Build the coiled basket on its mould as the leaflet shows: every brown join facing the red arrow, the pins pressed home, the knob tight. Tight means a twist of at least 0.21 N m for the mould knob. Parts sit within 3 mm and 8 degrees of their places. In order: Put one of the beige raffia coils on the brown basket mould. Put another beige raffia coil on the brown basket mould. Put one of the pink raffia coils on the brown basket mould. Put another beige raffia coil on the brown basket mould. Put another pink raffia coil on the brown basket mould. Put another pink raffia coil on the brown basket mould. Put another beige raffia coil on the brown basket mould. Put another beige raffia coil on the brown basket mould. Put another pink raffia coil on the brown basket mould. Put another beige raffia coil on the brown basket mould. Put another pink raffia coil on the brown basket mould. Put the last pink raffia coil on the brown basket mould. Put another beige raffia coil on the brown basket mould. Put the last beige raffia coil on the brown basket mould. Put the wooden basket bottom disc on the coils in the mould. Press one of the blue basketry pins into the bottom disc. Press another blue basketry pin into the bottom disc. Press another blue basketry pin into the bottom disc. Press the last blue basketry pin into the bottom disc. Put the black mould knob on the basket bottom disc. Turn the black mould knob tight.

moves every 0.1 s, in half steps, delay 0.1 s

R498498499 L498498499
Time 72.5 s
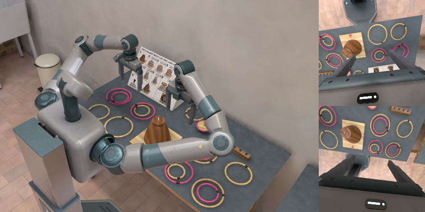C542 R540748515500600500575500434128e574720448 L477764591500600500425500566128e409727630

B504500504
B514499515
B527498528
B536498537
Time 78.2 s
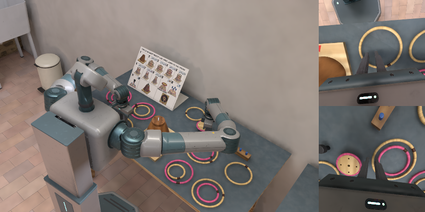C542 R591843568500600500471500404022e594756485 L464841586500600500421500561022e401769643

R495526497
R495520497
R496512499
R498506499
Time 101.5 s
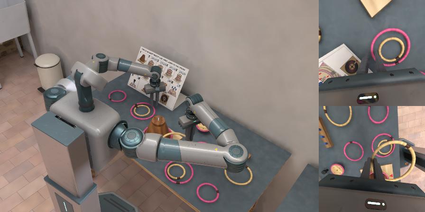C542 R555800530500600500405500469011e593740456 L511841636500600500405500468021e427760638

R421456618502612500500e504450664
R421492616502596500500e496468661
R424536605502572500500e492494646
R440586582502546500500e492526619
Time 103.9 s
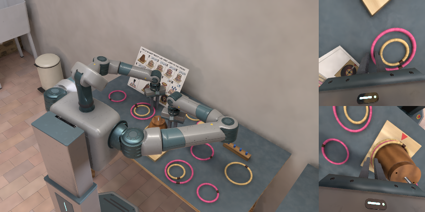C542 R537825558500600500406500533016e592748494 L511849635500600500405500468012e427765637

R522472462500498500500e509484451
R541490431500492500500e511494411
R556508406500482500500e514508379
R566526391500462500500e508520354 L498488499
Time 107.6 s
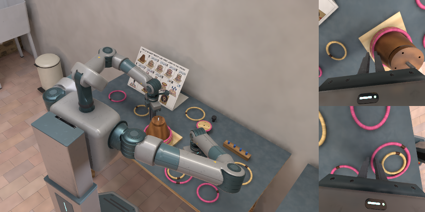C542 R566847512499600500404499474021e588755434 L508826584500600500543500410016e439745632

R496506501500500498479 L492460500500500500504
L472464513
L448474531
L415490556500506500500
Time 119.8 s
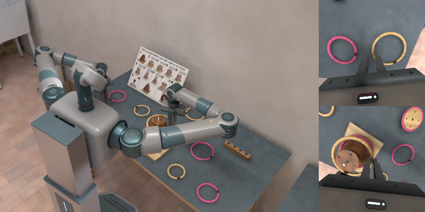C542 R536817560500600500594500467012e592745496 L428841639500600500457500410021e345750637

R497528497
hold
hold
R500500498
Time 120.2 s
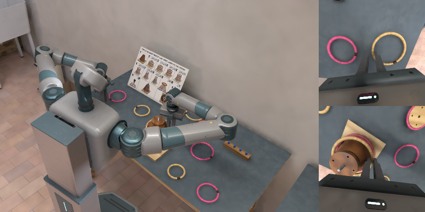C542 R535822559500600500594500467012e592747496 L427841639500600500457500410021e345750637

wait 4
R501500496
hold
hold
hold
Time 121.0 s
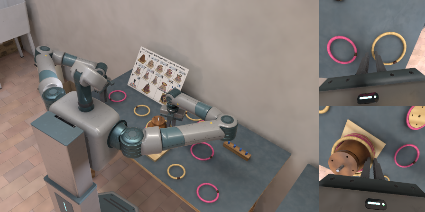C542 R535823559500600500594500466012e592747496 L427841639500600500457500410021e345750637

hold
R500498498500500500515 L497508497
R500498498500500500505 L497518495
L494530493
R496496499 L494538493
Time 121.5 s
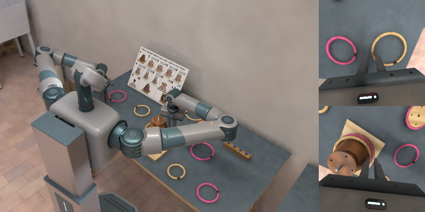C542 R536822559500600500594500466016e592747496 L427844639500600500457500410021e346752637

R496486499 L494534493
R494472499 L497524495
R494460499
R498456499500500500504 L499504496500500500478
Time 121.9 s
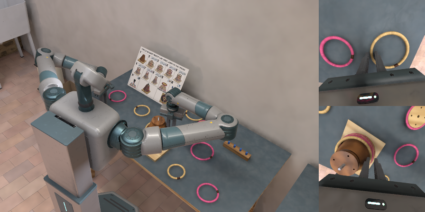C542 R535820559500600500594500466017e592746496 L427848638500600500457500410021e346754637

R514466499e500476492 L500502498
R535480500500502500500
R564504501500512500500
R587528504500526500500 L500500498
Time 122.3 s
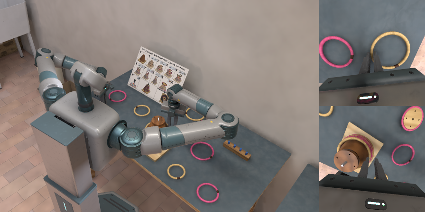C542 R539815559500600500594500465021e593743493 L426848638500600500457500410012e346754637

R604548506500554500500 L501490496
R611560506500580500504 L505476495
R610570504501600498500 L516450488
R608574503501604498500e504534466 L530426478500498500500
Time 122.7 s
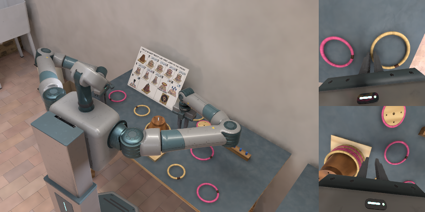C542 R556824561499600499574500433025e594748485 L427846638500600500457500410012e346753637

R604576504501590498500 L557404462500492500500
R597572503501568498500 L580392446500484500500e578446526
R581562503501540498500 L598388429500474500500
R562550502501520498503 L607388417500466500500
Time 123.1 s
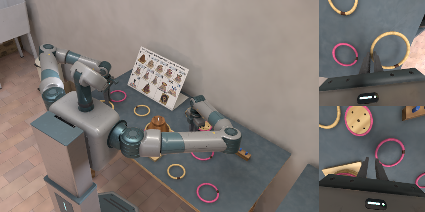C542 R572836562500600500540500408025e594753481 L439830631500600500464500407012e355746641

R539534499 L614390409500462500500
R522520497500502500496 L621394405500460500500e650432517
R508508498500500500500 L623398405498458500500e658428507
R503502497 L626400406498458500500
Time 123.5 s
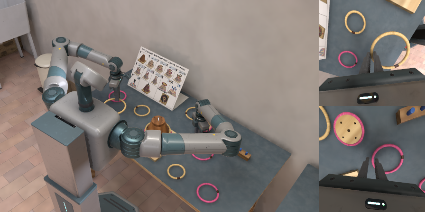C542 R577841562500600500537500407022e594755480 L455815618500600501482501402012e372738644

L628406409498458500500
L633412410500458500500
L633420410500458498500e659434462
L632428409500458498500
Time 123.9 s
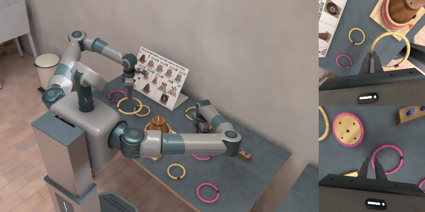C542 R578841562500600500537500407022e594755480 L480798602499600500509500400012e405724641

L634452408500458498500
L632486409500458498500
L614544419500462498500
L589596433500466498500
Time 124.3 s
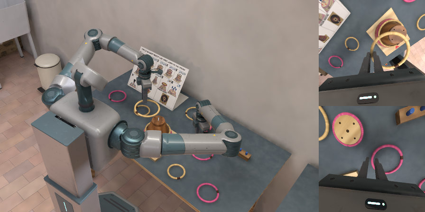C542 R578841561500600500537500407022e594755480 L501794588499600500532500405012e429718632

R496498501 L559624453500476498500
L534624471501484498500
L515602486
L503576495e518546500
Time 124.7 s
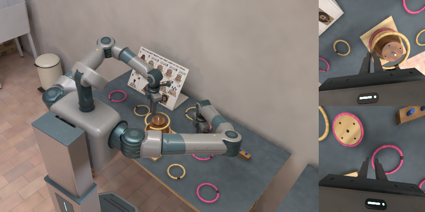C542 R578841562500600500537500407022e594755480 L509813582499600500542501409012e441729629

L498546499e505526503
L496524501500500498500
hold
hold
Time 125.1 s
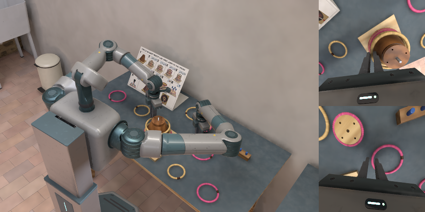C542 R578841562500600500537500407022e594755480 L509819582500600500543500410012e441732629

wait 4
L496498499
R496496501 L494498501
hold
hold
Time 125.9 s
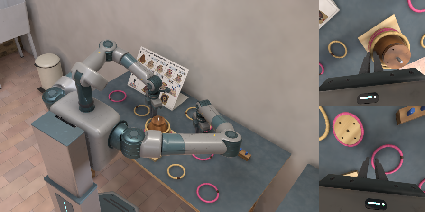C542 R578841562500600500537500407022e594755480 L509819582500600500543500410012e441732629

hold
L498498499
hold
R498500499 L498498499500500500514
R495506497 L498498499500500500505
R494516493
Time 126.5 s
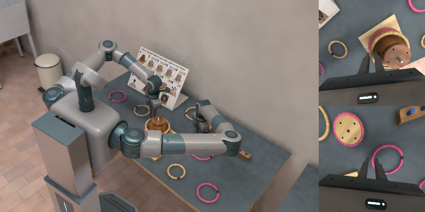C542 R577841562500600500537500407022e594756480 L509819583500600500543500410016e441732629

R498530490
R500538490 L498496499
R499534494 L498486499
R497524497 L498474499
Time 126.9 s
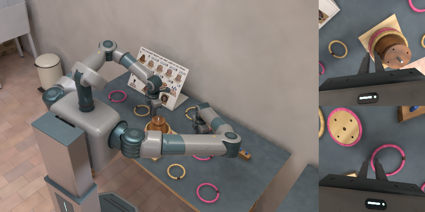C542 R577847560500600499537500407022e594758480 L509819582499600500543500410016e441732629

R498512499 L498462499
R498504499502502500478 L494458501500500500504
L480464521
R500498498 L462476548
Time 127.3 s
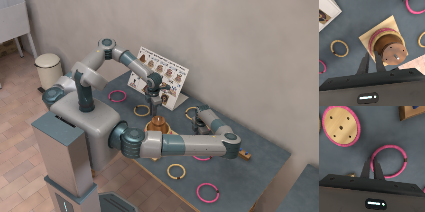C542 R577849560500600500537500407012e594759480 L509814582500600500543500409021e440729629

L438494585
R498496500 L419508616
R496488501 L405518636500504500500e368520557
R494476501 L401526643500506500504e364522549
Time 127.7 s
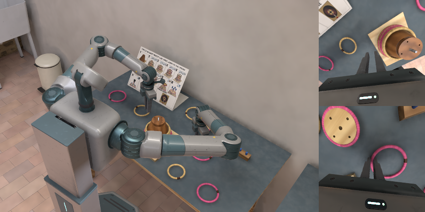C542 R578849560500600500536500407012e594759479 L500813596500600500542500409021e429729635

R492454502500502498500e501476506 L399532644500506500500
R490432502500508500500 L399538644500506500497
R481408505498526500500 L405544642500508500500
R471392507498548500500 L408548639502508500500
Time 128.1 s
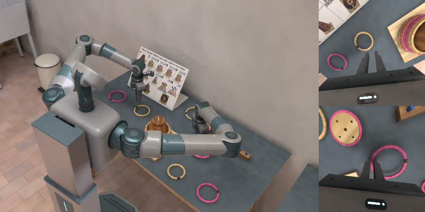C542 R576839561500600500532500405012e595754479 L482819622500600499539499408022e401734643

R464380511498576500500 L410548639502508500500
R458374512500600500500 L406544638502508501500e403532507
R450368516500614500500 L402542641502508501500e412530503
R443368518500622500500 L402542641e418530499
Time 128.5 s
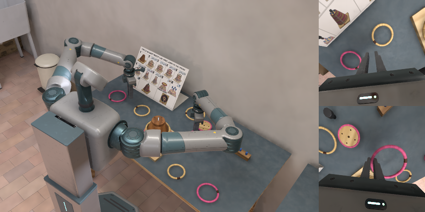C542 R571822562500600500492500400012e595749480 L470826642500600500535500406022e388739645

R431372521498624500500 L404548638502506500500e432532498
R419382522499622502500e488434552 L408554631
R403402523500608500500e483436566 L420554614
R389428527500590500500e479442575 L436548592
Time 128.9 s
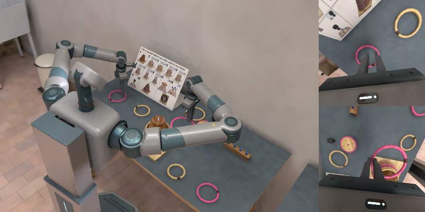C542 R558801567500600500426500433012e593736489 L453835666500600499532500405022e373745644

R378470531500562500500 L456536564
R376510532500538502500 L472524540
R395556527 L486512520
R423586521500508502500
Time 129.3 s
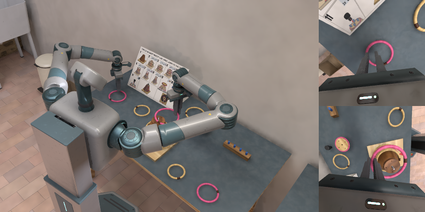C542 R541798571501600500411501455012e590732500 L447840674500600500532500405022e371748644

R451596512
R473586507
R486564501
R495544497
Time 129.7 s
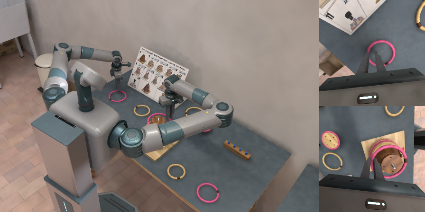C542 R533813574500600500410500457012e588738509 L447841675500600500532500405022e371748644

R499524496
hold
hold
R500500498
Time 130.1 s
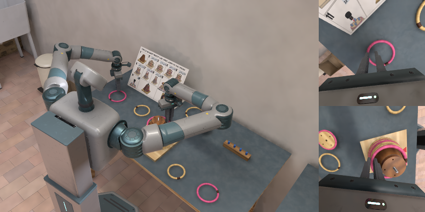C542 R533817574500600500410500457012e588742509 L447841675500600500532500405022e371748644

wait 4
L501498498
R501500498 L503498497
hold
hold
hold
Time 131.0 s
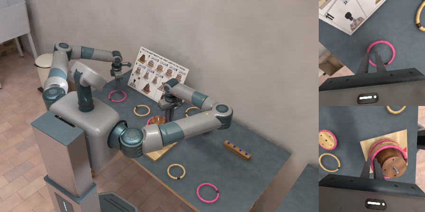C542 R533817574500600500410500457012e588742509 L447841675500600500532500405022e371748644

hold
R499498496500500500514
R499498496500500500505
R495498495
L497496497
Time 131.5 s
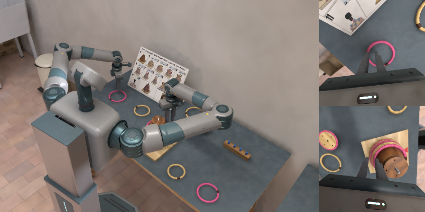C542 R534817574500600500410500457016e588742509 L448841675500600500532500405022e371748644

R497490497
R495480495e497482503
R495466495e498478500
R495456495e496472501
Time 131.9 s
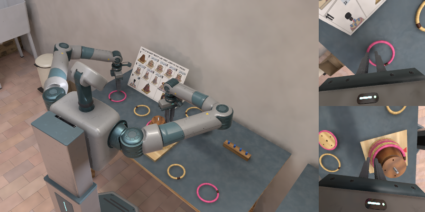C542 R533816573500600500410500457016e588740509 L447841675500600500532500405022e371748644

R505460503500500500504
R523474517
R546494538500496500500
R567520556500488500500
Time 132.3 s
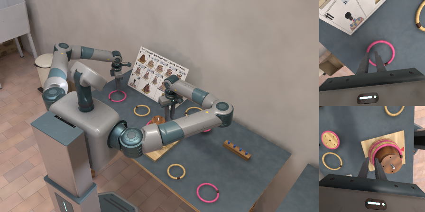C542 R533811574500600500410500457021e588738509 L447841675500600500532500405022e371748644

R582540569500474500500
R590554575500454500500
R595562580502436500500
R596568584502422500504e487540538
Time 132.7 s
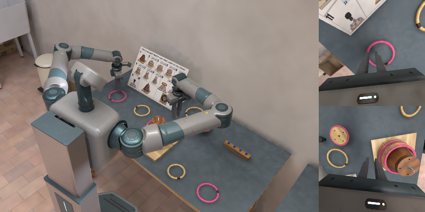C542 R545815584499600499416499446021e587742511 L447841675500600500532500405022e371748644

R594572584501418498500
R593576580501422498497
R586578576501436498500
R578578570503456497500
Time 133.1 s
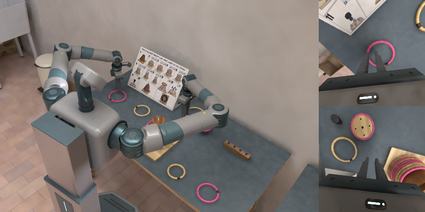C542 R560827598499600499446498416022e585748517 L447841675500600500532500405022e371748644

R565568558503474497500
R550554544
R534536529
R518518516
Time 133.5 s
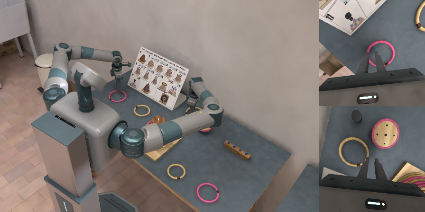C542 R572839609499600499463499407022e580756526 L447841675500600500532500405022e371748644

R508506508
hold
hold
hold
